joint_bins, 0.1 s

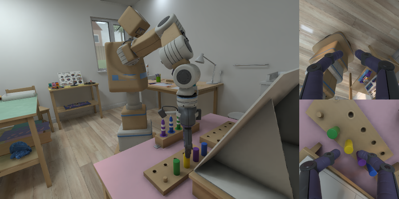R joints 114 40 116 74 55 26 71, 245 -680 83, 0 0 -100, 16 99 0, 34, tips 0 -26 146, 0 25 147. L joints 126 33 -122 104 -72 25 -47, 398 274 197, 0 0 -100, 91 -42 0, 23, tips 0 20 146, 0 -20 147. Torso joints 455. Base. Camera 139 -1101 364, -1 97 -25, 100 -1 -6

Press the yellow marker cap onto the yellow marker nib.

124 130 132 125 126 127 129 70 128 128 128 128 128 128 128 128 128 128 128 128 128 47 128 128 128 128 128 128 128 128 128 128
